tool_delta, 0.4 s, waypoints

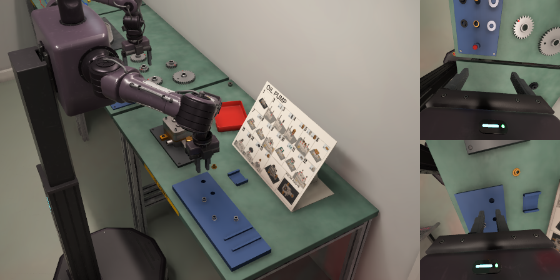R -29 1176 1277, -1 100 0, 91 1 41, 24. L -317 1085 1838, 0 100 0, 87 0 49, 98. Base. Camera 1256, 0 63 77, 100 0 0

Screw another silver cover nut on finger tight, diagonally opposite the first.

R401482513500500443503 L500500500500500500500 B500500500
